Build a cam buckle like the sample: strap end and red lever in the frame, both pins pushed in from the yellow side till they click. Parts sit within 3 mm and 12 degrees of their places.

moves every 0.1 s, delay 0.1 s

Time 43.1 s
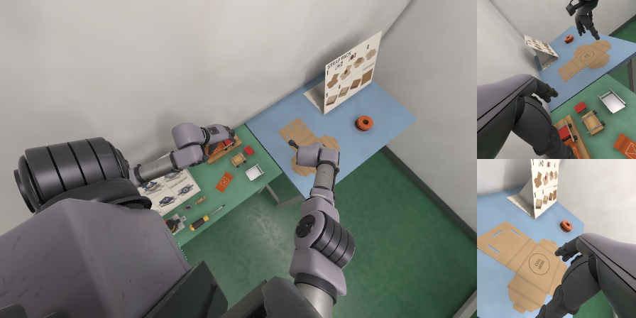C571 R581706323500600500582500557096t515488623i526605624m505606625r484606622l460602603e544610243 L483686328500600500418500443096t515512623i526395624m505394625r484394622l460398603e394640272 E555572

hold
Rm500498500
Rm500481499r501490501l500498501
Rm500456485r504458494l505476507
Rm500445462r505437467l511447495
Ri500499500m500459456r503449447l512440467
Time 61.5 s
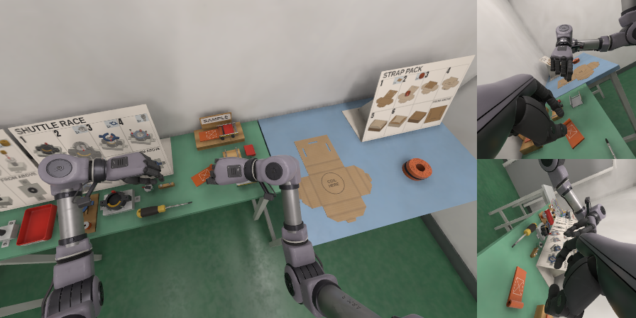C562 R486648313466581547407477472014t516526608i523567609m505543574r489540566l473538559e546654237 L437643306538592504414537466004t515467625i522440625m505457574r489460566l473462560e406638229 E489563

R491516516498497499500t500504499i500497499m500500499
R487524525497495498500t500502500i500499500m500501500
R485529529496495498500i500499500m500501500
R483533533496494498500t500504499i500497499m500500498r500500498l500500498
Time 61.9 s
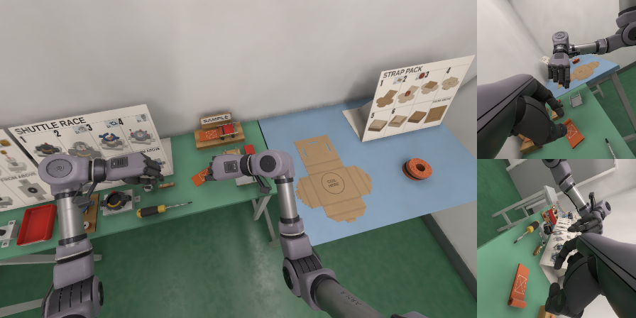C562 R483654319465583543408478469011t516528608i523565609m505544574r489540566l473538559e544652243 L437643306538592504414537466004t515467625i522440625m505457574r489460566l473462560e406638229 E489563

R483535532496494497500t501507498i500494498m500500497r500500497
R486536527496495497500t500499500i500500501m500499501r500500501l500500501
R490535519498497498500r500500502
R495531510
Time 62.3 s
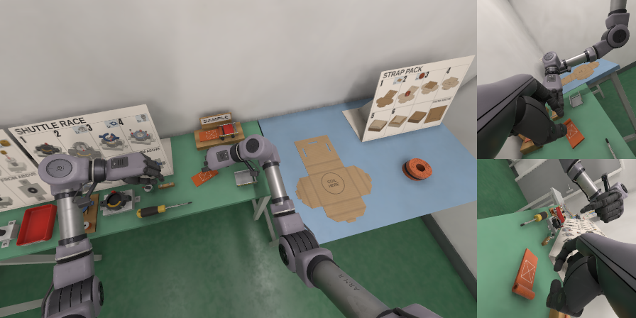C562 R476669332465587534410479462005t516533607i522562608m505544572r489540564l473538558e542646257 L437643307538592504414537466004t515467625i522440625m505457574r489460566l473462560e406638228 E489563

R498523504500500500500
R500512501
hold
hold
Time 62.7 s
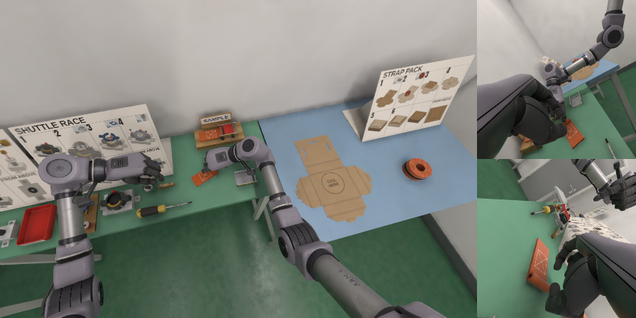C562 R474679335465588533410479461010t516528608i522565610m505543574r489540566l473538560e542644260 L437643306538592504414537466004t515467625i522440625m505457574r489460566l473462560e406638229 E489563

hold
R498507502
R496514504
R497514504
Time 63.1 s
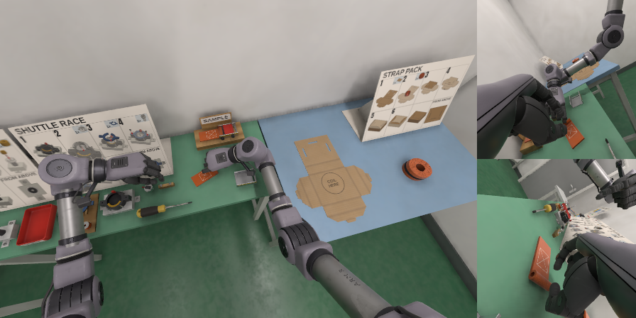C562 R474682336465588533410479462010t516528608i522565610m505543574r489540566l473538560e542644260 L437643306538592504414537466004t515467625i522440625m505457574r489460566l473462560e406638229 E489563

R498512502
R500510501
R500508500
R500506500
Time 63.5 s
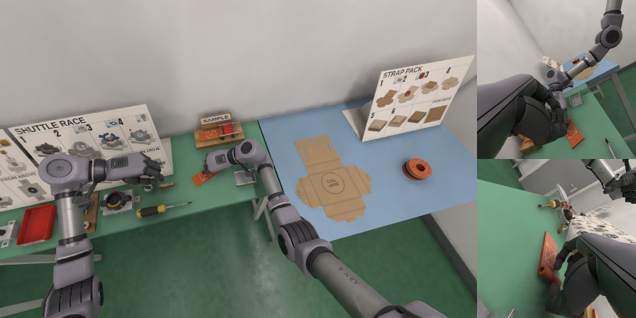C562 R473687337465588533410479462010t516528608i522565610m505543574r489540566l473538560e542643261 L437643306538592504414537466004t515467625i522440625m505457574r489460566l473462560e406638229 E489563

hold
R500501500
Ri500501500
Rt500503500i500498500
Rt500506500i500495500
Rt500505500
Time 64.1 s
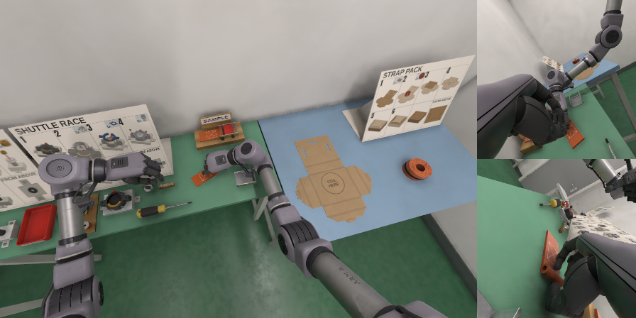C562 R473687337465588533410479462009t516529608i522564609m505543574r489540566l473538560e542643262 L437643306538592504414537466004t515467625i522440625m505457574r489460566l473462560e406638229 E489563

Ri500495500
Rt500497500i500495500
hold
Ri500496500
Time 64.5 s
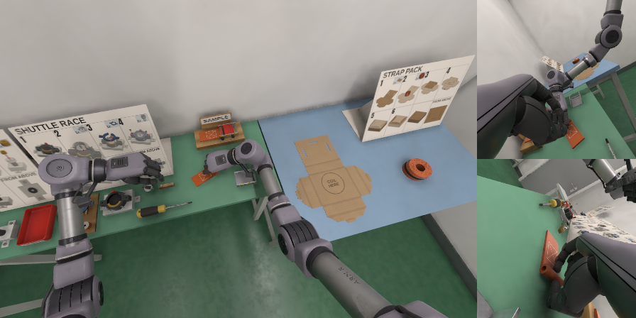C562 R473687337465588533410479462004t516531608i522558609m505543574r489540566l473538560e542643262 L437643306538592504414537466004t515467625i522440625m505457574r489460566l473462560e406638229 E489563

Ri500496500
Rt500503500i500499500m500500499l500500499
R501500500t501506499i500498499m500500498r500500498l500500498
R500495500t501509497i500497497m500500497r500500497l500500497
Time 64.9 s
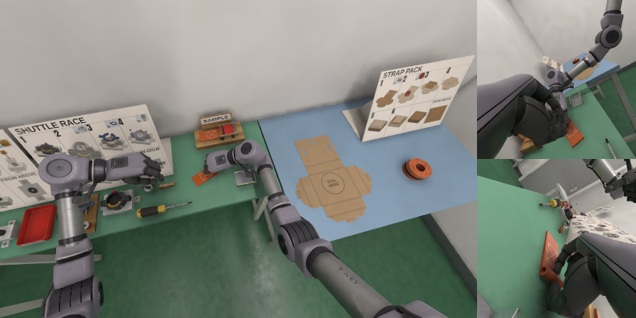C562 R473687337465588533410479462004t515530608i522555609m505543574r489540566l473538559e542643262 L437643306538592504414537466004t515467625i522440625m505457574r489460566l473462560e406638229 E489563

R500487500t501507497i500496497m500500497
R501477499t501505498i500495498m500500497r500500497l500500498
R504472498500501500500t501503500i500496499m500500497r500500497l500500498
R512477495500506500500m500500497l500500498
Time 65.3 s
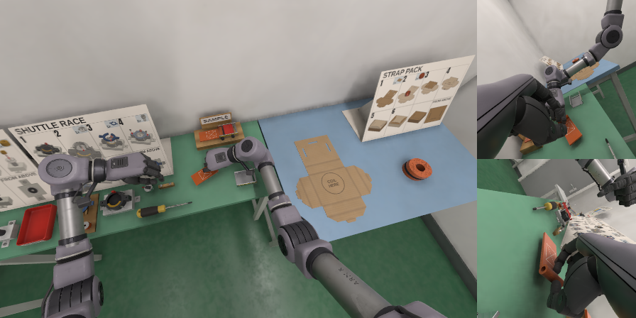C562 R474680336465588533410479462002t515532608i522557609m505543570r489540562l473538556e542643261 L437643306538592504414537466004t515467625i522440625m505457574r489460566l473462560e406638229 E489563

R520487491500511500500t501503499i500496498m500500497r500501497l500500498
R527495487500515500500t501504498i500495497m500500497l500501498
R531499486500517500500i500496497m500501498
R531501487500517500500m500501498r500501499l500501499
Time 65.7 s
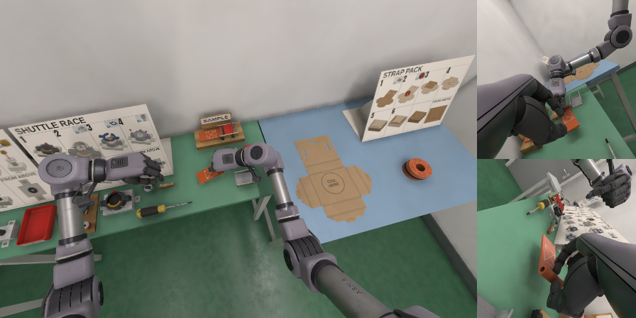C562 R483675332472588539405479478002t515532608i522556609m505543566r488541559l473538554e546649252 L437643306539592504414537466004t515467625i522440625m505457574r489460566l473462560e406638229 E489563

R529501488500515500500t501505498i500495497r500501498l500501498
R525503489500513500500t501506498i500494497m500501498
R521505491500509500500r500501498
R518508493500505500500l500501499
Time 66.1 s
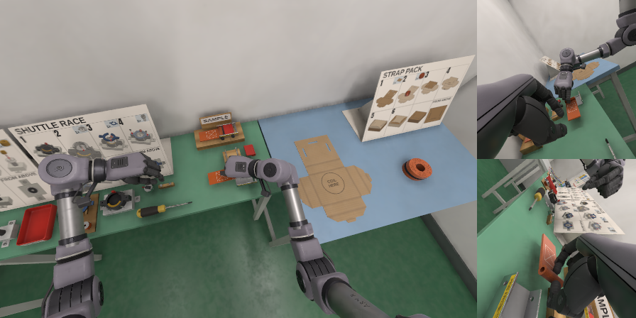C562 R495676327481588544402479499003t515532608i522556609m505545564r488542557l472540552e554655239 L437643306539592504414538466004t515467625i522440625m505457574r489460566l473462560e406638229 E489563

R515508495t501504499i500496498
R509506496t501503499i500497498m500499501r500499501l500500501
R503502499m500499502r500499502l500499502
hold
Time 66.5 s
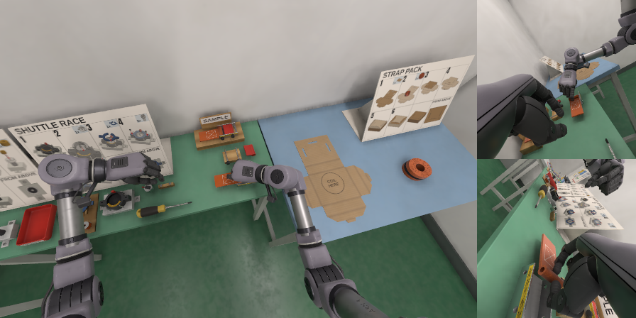C562 R501678325482588545402479502003t515532609i522556609m505545564r488543556l472540551e560656234 L437643306539592504414538466004t515467625i522440625m505457574r489460566l473462560e406638229 E489563

Rm500500502r500499502
hold
R499502500498500500500
R498503501496499499500
R498505501495499499500
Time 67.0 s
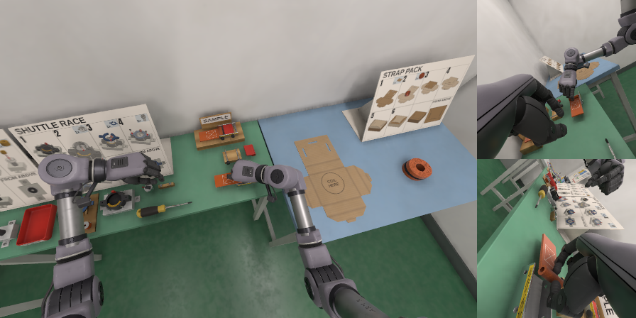C562 R501679325482588544402479502003t515532609i522556609m505544566r488541559l472539553e560656235 L437643306538592504414537466004t515467625i522440625m505457574r489460566l473462560e406638229 E489563

R499506501496499499500
R500509500
R500511500
R500512500
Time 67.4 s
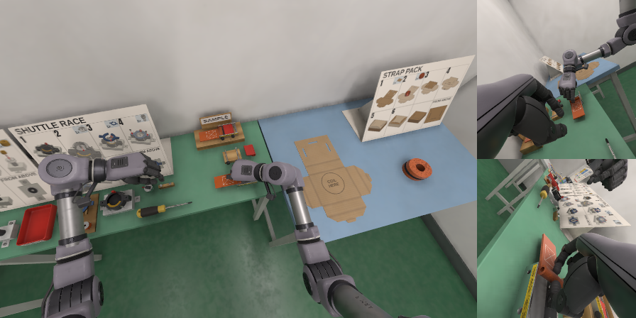C562 R500682326483591539402481501003t515532609i522556609m505544566r488541559l472539553e559655237 L437643306538592504414537466004t515467625i522440625m505457574r489460566l473462560e406638229 E489563

R500511500
R500506500
hold
hold
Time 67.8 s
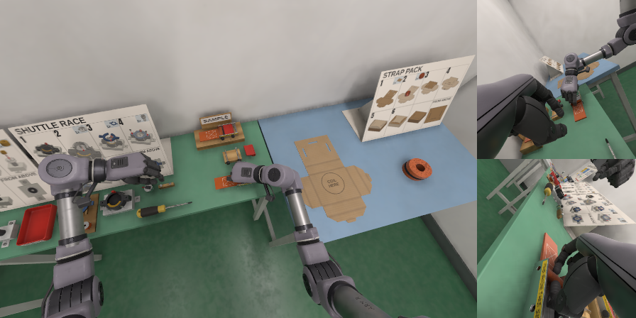C562 R500686326483591539402481501003t516532609i522556609m505544566r488541559l472539553e559656236 L437643306538592504414537466004t515467625i522440625m505457574r489460566l473462560e406638229 E489563

Rt500502499i500498499l500500501
Rt500501500i500499500l500500501
R500499500t500499500i500501500l500500499
Rl500500499
R500499500t500499500i500501500
R500497500t500498500i500501500
R500491500t500497500i500505500m500500502r500500501l500499502
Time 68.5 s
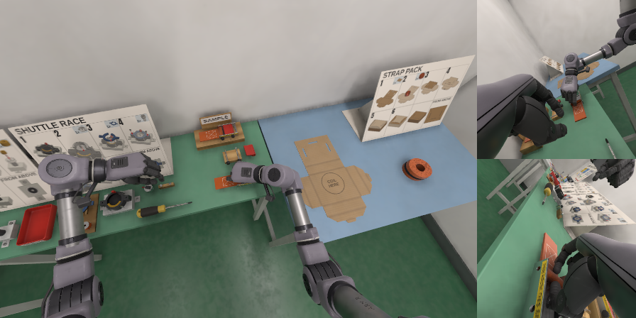C562 R500686326483591539402481501005t515531609i522557609m505544566r488541559l472539553e559656236 L437643306538592504414537466004t515467625i522440625m505457574r489460566l473462560e406638229 E489563

R500484500t500494500i501509500m500499504r500499504l500499504
R501477501t500492501i501511500m500500505r500499505l500499504
R502475504500500501500t500491500i501511500m500500505r500499505l500499504
R508479518503499504500t500490500i501511500
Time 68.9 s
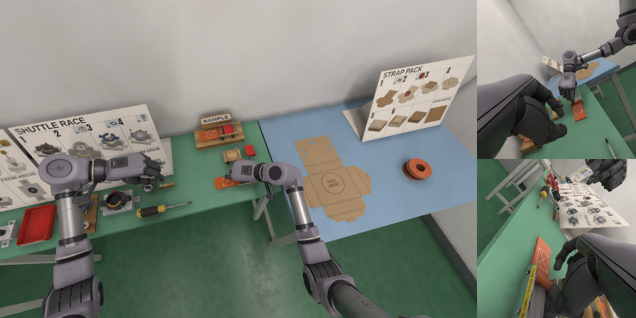C562 R500679326483590539402481501014t515525609i523565609m505543570r489540563l473538556e559655237 L437643306538592504414537466004t515467625i522440625m505457574r489460566l473462560e406638229 E489563

R515486534507497507500t500491502i501509502m500500502r500500502l500500502
R521494545509496508500t500495501m500500501l500500501
R522499546509496509500i500503501
R519504542508497508500t500500499
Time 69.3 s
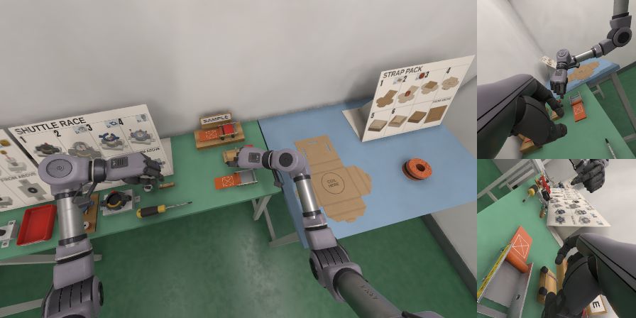C562 R506673338474585545404473496031t515514611i524577611m505544574r489540566l473538559e565652247 L437643306538592504414538466004t515467625i522440625m505457574r489460566l473462560e406638228 E489563

R516509537506498506500
R511513527504499503500
R507514517
R503509508
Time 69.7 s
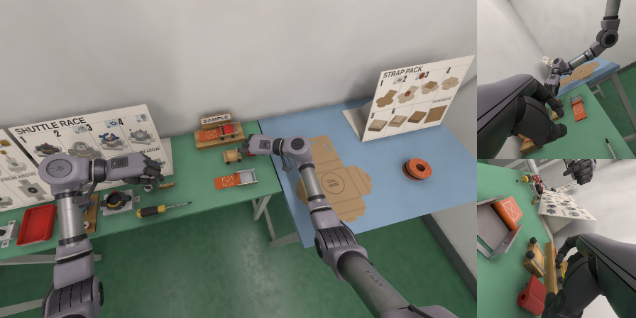C562 R512675354464578551407464489031t515514610i524578611m505544574r489540566l473538559e568647259 L437643306538592504414537466004t515467625i522440625m505457574r489460566l473462560e406638228 E489563

R501503502500500499500
hold
hold
R499508503
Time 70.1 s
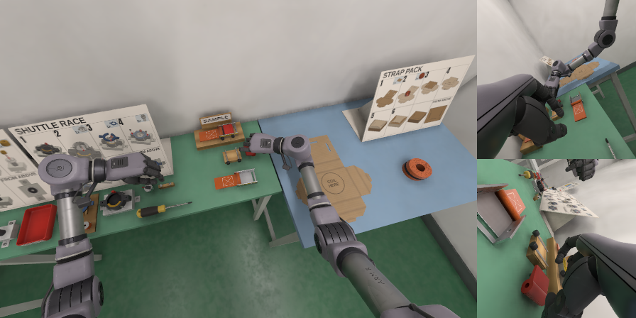C562 R513678356464578551407465489031t515514610i524579611m505544574r489540566l473538559e568646261 L437643306538592504414537466004t515467625i522440625m505457574r489460566l473462560e406638229 E489563

R498514505
R498514505
R499511503
R500510501
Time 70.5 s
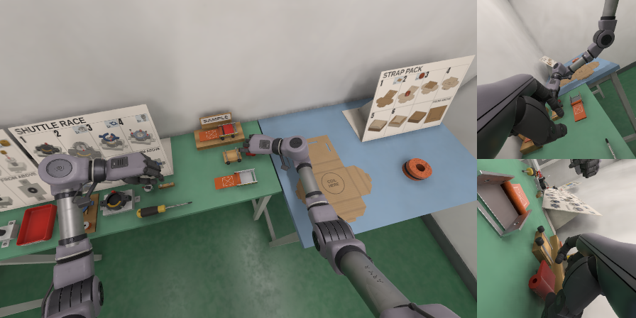C562 R513682358464578551407465489031t515514610i524579611m505544574r489540566l473538559e566645263 L437643306538592504414537466004t515467625i522440625m505457574r489460566l473462560e406638229 E489563

R500509500
R500506500
hold
hold
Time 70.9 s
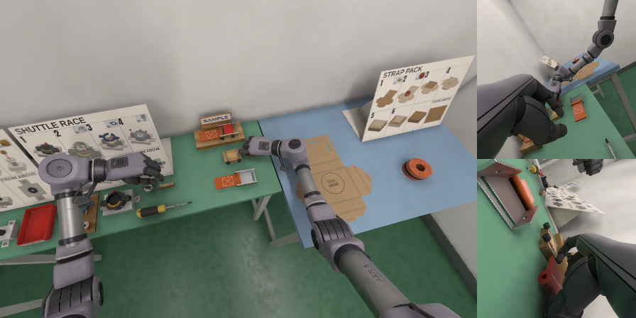C562 R513685358464578551407465489031t515515609i524579611m505544574r489540566l473538559e566644263 L437643306538592504414537466004t515467625i522440625m505457574r489460566l473462560e406638229 E489563

Rt501501500i500498499
Rt501505500i500495499
Rt501505499
Ri500496499
R499500500i500498499
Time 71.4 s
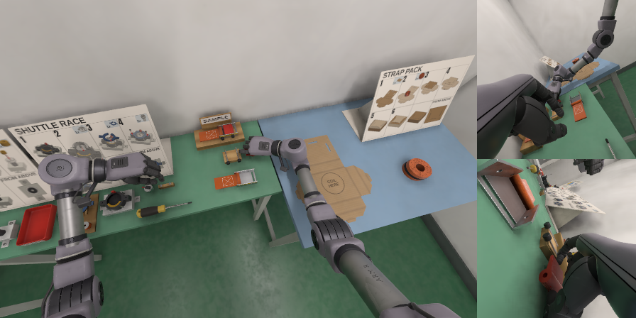C562 R513686358465578551407465489026t515518609i523575610m505544574r489540566l473538559e566644263 L437643306538592504414537466004t515467625i522440625m505457574r489460566l473462560e406638229 E489563

Rt501505499i500495498m500500499r500500499l500500499
Rt501508499i500493498m500500497r500500497l500500497
Rt501509498i500492497
Rt501509498i500492498m500500497r500500497
